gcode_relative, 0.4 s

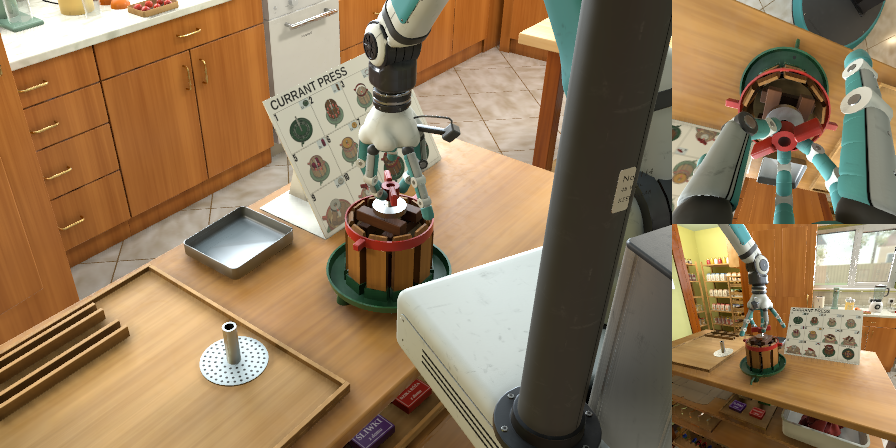R 550 21 218, 0 0 -100, 19 98 0, 24, tips 0 -19 147, 99 -32 141, 12 17 147, -11 16 147, -99 -32 141. Base. Camera -372 504 847, 77 -32 -56, -40 -92 -3

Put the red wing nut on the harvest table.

G91 G1 X1.3 Y0.2 Z7.6 A0.0 B0.0 C0.0 S9.2
M100 (index) -3.5 1.1 2.3
M100 (middle) 1.0 -0.1 0.8
M100 (ring) 0.0 1.0 1.0
M100 (little) 3.5 1.2 2.3
